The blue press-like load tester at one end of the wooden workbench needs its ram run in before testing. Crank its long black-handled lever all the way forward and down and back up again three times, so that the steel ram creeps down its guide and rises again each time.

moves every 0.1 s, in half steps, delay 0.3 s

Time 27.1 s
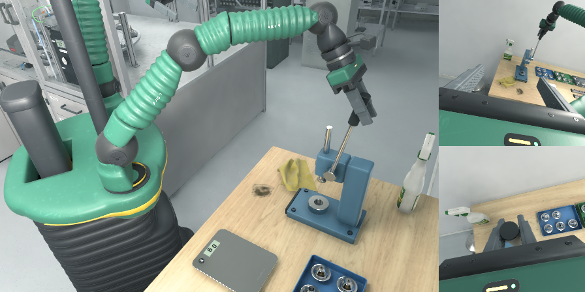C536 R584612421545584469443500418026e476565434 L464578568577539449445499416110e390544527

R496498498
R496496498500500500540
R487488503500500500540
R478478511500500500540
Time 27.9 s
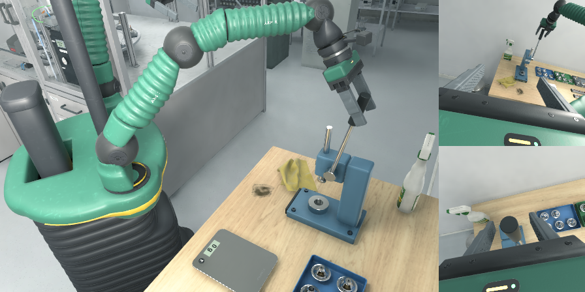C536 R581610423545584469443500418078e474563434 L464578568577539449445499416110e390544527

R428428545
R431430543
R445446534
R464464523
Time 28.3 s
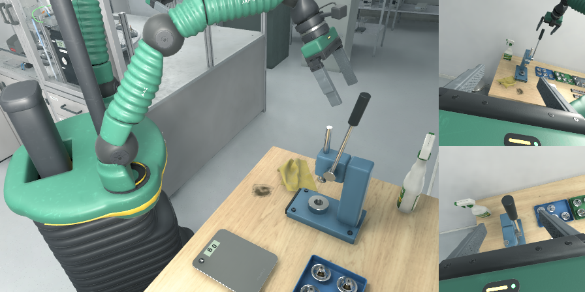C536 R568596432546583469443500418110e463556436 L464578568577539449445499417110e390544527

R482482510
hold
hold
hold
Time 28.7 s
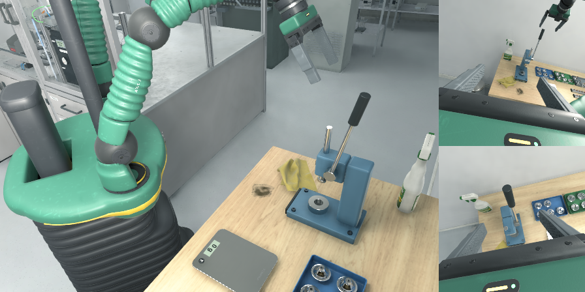C536 R558586439545584469443500418110e456552437 L464578568577539449445499417110e390544528

hold
hold
hold
hold
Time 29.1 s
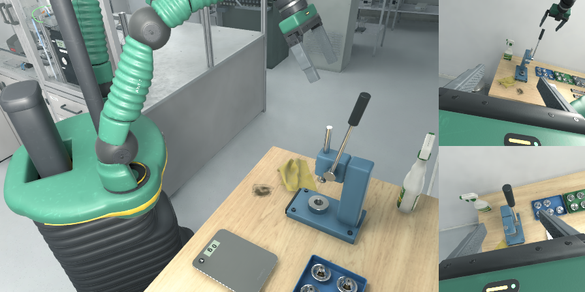C536 R558586439545584469443500418110e456552438 L464578568577539449445499417110e390544528

hold
hold
hold
hold
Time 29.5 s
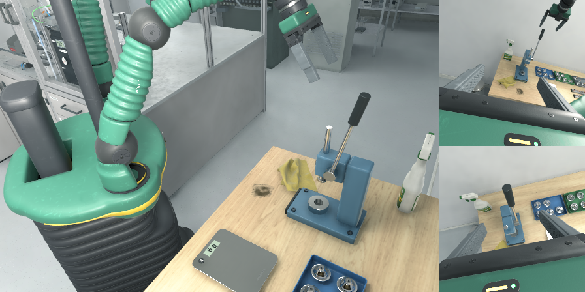C536 R558586439545584469443500418110e456552438 L464578568577539449445499416110e390544527

hold
hold
hold
hold
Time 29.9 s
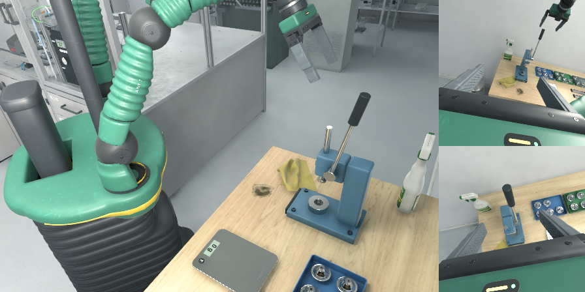C536 R558586439545584469443500418110e456552438 L464578568577539449445499416110e390544527

done
